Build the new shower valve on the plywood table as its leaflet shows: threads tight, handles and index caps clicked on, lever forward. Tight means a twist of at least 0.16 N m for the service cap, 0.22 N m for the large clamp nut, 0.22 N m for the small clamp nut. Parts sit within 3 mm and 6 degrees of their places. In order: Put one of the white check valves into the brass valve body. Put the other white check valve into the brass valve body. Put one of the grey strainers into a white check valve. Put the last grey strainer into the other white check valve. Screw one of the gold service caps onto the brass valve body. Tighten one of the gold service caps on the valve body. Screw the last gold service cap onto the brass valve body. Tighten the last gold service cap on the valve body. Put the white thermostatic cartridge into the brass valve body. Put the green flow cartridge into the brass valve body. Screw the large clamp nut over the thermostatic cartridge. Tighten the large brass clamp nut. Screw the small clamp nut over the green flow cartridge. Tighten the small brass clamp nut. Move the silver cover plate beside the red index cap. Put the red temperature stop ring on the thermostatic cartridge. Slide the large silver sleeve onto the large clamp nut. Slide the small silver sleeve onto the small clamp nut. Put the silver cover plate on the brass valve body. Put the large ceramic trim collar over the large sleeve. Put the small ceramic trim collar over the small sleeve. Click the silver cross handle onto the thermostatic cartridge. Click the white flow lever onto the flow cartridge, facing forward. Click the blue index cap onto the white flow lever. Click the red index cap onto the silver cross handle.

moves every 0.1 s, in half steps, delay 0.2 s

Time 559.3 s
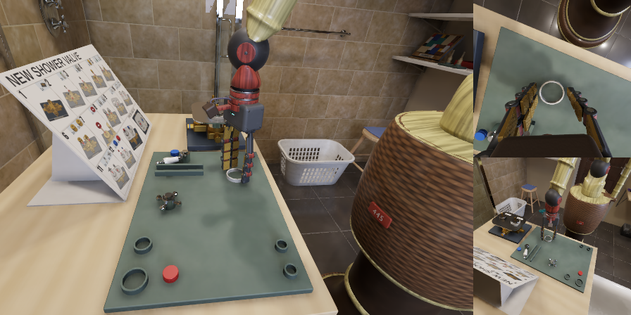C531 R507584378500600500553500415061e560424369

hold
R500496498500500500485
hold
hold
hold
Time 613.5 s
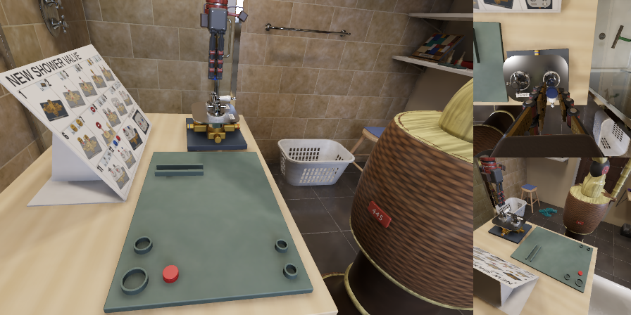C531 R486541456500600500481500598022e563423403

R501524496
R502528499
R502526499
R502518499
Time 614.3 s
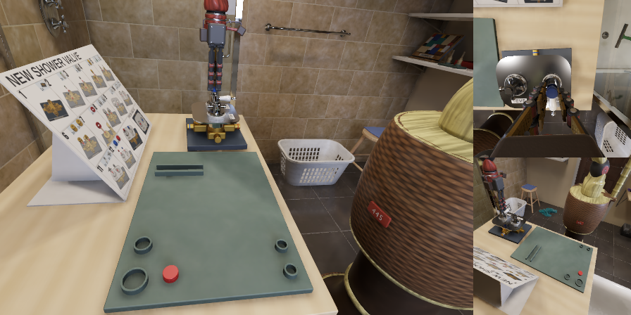C531 R485551456500600499481501598022e561428405

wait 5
R502498499
R502500499
hold
R502500499
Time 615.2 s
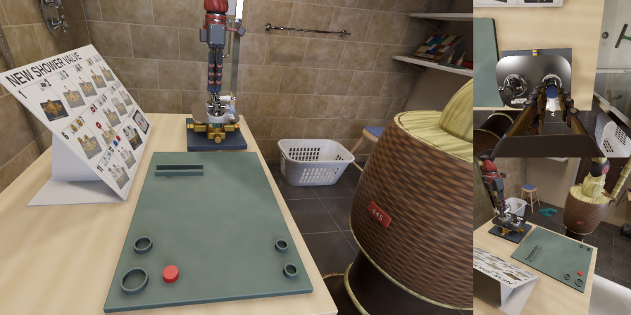C531 R485551456500600499481501598022e561428405

hold
R503500497
R503500497
R502500499
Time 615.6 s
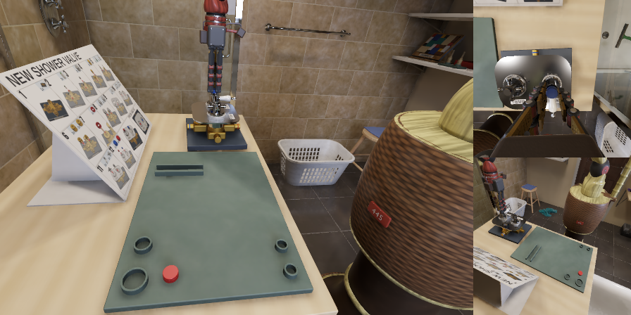C531 R485552456500600499481501598022e560428405

R502502499
hold
R502502499
R502500499
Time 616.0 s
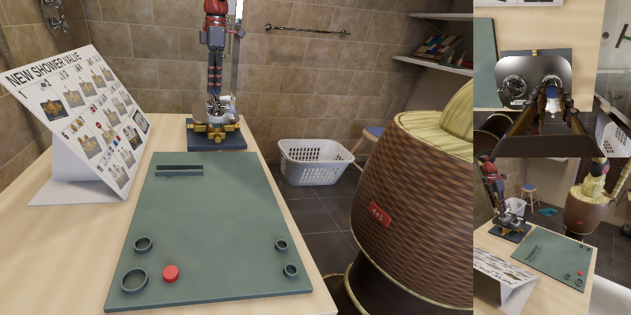C531 R485552456500600499481501598022e560429405

hold
hold
R502502499
hold
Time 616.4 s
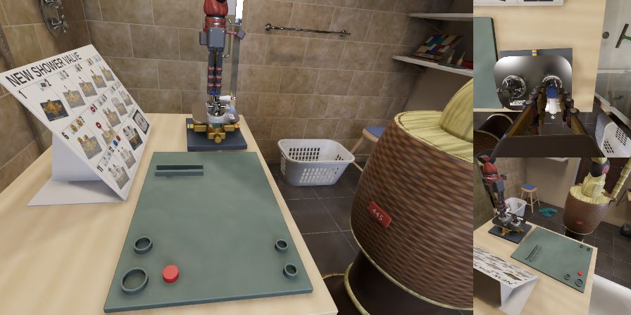C531 R485553456500600499481501598022e560429406

hold
R502504499
hold
R502506499
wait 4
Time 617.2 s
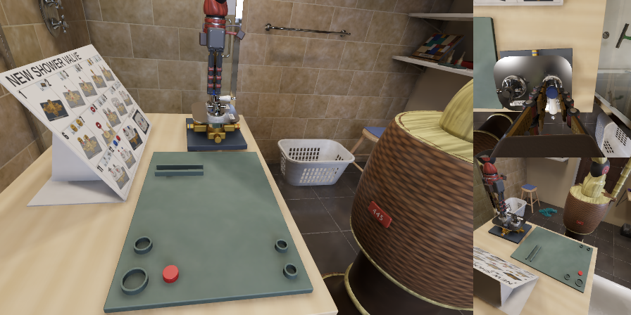C531 R485553456500600499481501598022e560430406

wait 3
R504502499
hold
R504500499
R504498499
R504496499
hold
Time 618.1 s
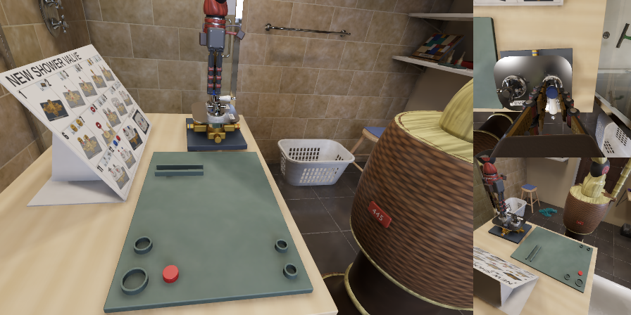C531 R485553456500600499481501598022e560429406

R504494499
hold
hold
hold
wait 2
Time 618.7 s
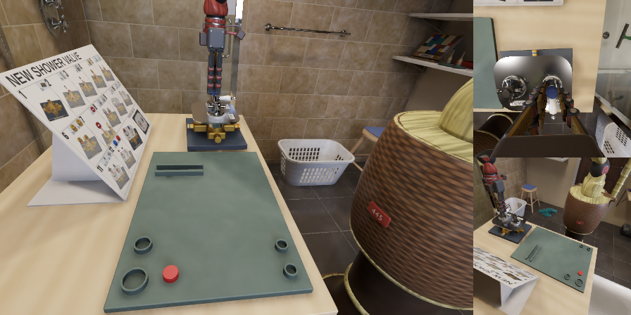C531 R485553456500600499481501598022e560429406

hold
hold
hold
R502492499
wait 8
R502494499
R504494499500502500514
R504494499500502500512
hold
hold
hold
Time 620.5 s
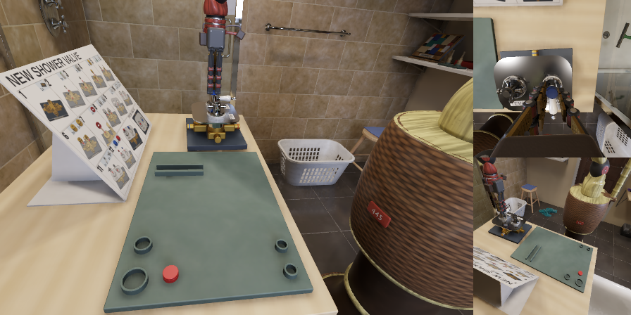C531 R485553456500600499481501598022e560429406

hold
hold
R500498498
hold
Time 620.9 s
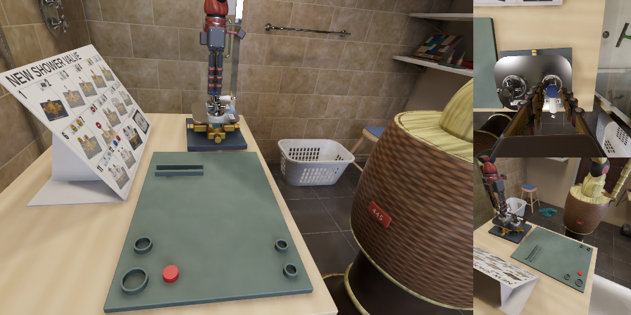C531 R485553456500600499481501598034e560429406

hold
hold
R502474499
R503454495
R500448473501498502500
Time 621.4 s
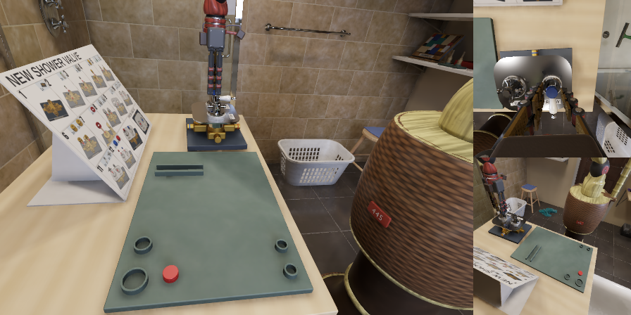C531 R485553456500600499481501598034e560429406

R501460445
R497476419500498500500
R493492402
R492502395500496498500
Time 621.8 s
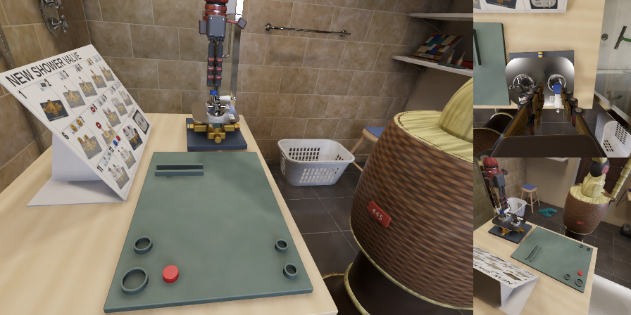C531 R485543448499600500480500598034e563421398

R494502398500496500500
R494500398
R496500396500498500500
R499504395500496500500
